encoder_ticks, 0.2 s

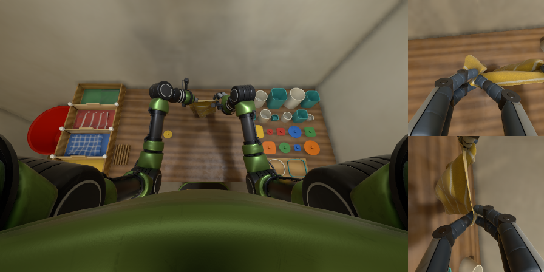R joints -10 3 106 15 -100 -1, 576 -68 236, 69 36 -62, 67 0 74, 0, tips 0 -5 146, 12 3 148, -12 4 147. L joints -8 4 104 43 -84 79, 576 73 235, 49 -11 -86, -22 -98 0, 0, tips 0 7 146, 12 -5 148, -12 -4 147. Torso joints 784. Base. Head 0 69. Camera 90 1 963, 36 0 -93, 0 -100 0
1929,2080,3256,2220,914,2040,0,0,-5,146,12,3,148,-12,4,147,1960,2097,3235,2535,1092,2946,0,0,7,146,12,-5,148,-12,-4,147,784,0,0,2048,2048,2831

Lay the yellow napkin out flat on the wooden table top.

1914,2030,3243,2223,968,2042,0,0,8,140,12,-7,142,-12,-6,142,1966,2039,3234,2540,1131,2902,0,0,-7,140,12,7,142,-12,6,142,784,0,0,2048,2048,2830
